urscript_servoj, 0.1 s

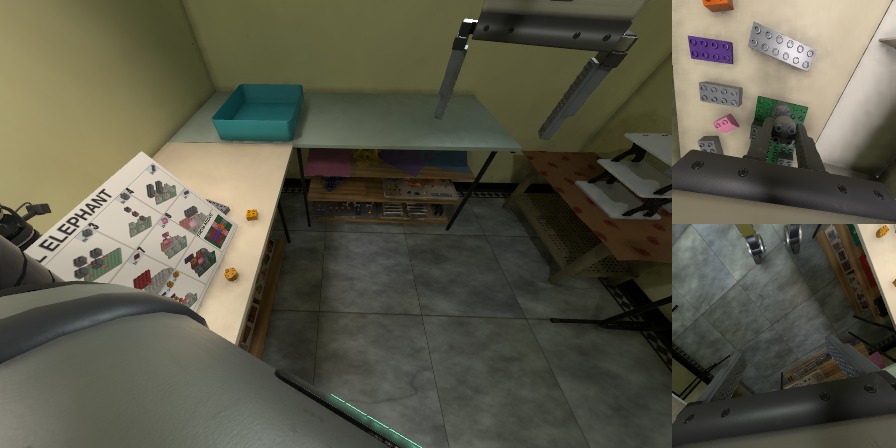R joints 104 12 -71 77 -81 114 -110, 444 -24 1219, 0 0 -100, 0 100 0, 110. L joints 82 113 -124 68 -69 55 -28, 76 704 862, 0 -1 -100, 43 -91 1, 30. Torso joints 476. Base. Head 25 50. Camera 110 33 1345, 58 27 -77, 42 -91 0
servoj([1.8149, 0.2021, -1.2384, 1.3456, -1.4061, 1.9883, -1.9228]) # right
rq_move(0) # right
servoj([1.4390, 1.9739, -2.1575, 1.1806, -1.1959, 0.9544, -0.4926]) # left
rq_move(185) # left
set_torso([0.476])
set_base([0.000, 0.000, 0.0000])
set_head([0.4375, 0.8735])

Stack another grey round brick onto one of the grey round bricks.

servoj([1.4867, 1.9360, -2.2604, 1.1278, -1.1457, 0.9093, -0.5278]) # left
rq_move(254) # left
